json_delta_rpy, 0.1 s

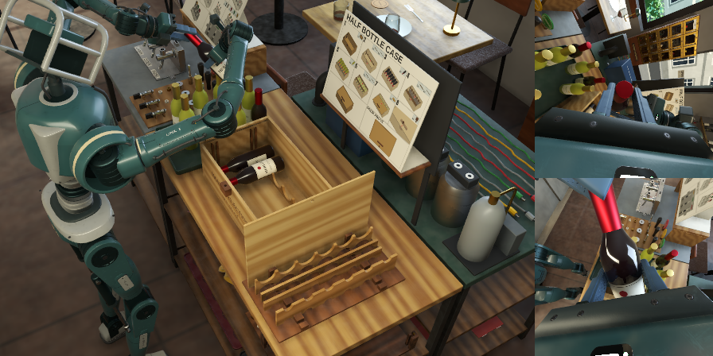R 534 29 414, -8 65 -75, 93 31 17, 57. L 494 101 481, 88 -15 -45, 30 -56 78, 31. Base. Camera -251 -1348 1483, 41 57 -72, 81 -59 0

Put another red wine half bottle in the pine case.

{"right": {"grip": 0.43}, "left": {"grip": 0.37}}
